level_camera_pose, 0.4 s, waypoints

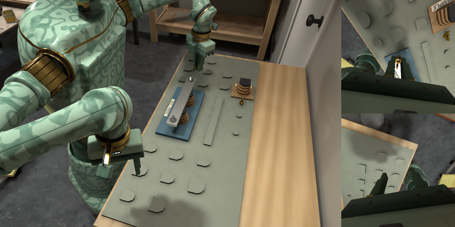R -118 524 334, 0 100 0, -98 0 -20, 60. L 105 556 829, 0 100 1, 58 1 -81, 15. Base. Camera 686, 0 70 71, 100 0 0
R471631334500600500402500480060 L526639457500600501558501419015 B500500500

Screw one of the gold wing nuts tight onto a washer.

L519640451500600500558500419007
